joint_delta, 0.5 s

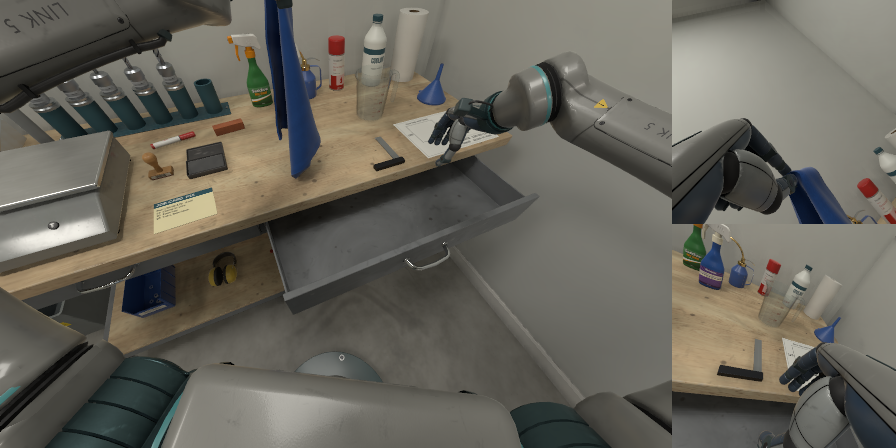R joints 135 59 60 105 76 65 -150, 589 -182 287, 7 20 -98, 100 5 8, 57, tips 15 12 122, 21 84 123, 4 84 123, -13 84 119, -28 85 106. L joints 154 46 54 101 -119 -51 94, 653 174 548, 82 0 -57, -57 0 -82, 0, tips 17 -47 121, 16 -61 122, 7 -33 71, -8 -29 64, -17 -31 56. Torso joints 710. Camera 122 7 609, 58 6 -81, 10 -100 0

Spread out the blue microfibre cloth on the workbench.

R343343609290690369383504t500498500i500502500m500502500r500502500l500502500 L474518512519465489520500t504468479i507532485m500501499r499499499l501500501
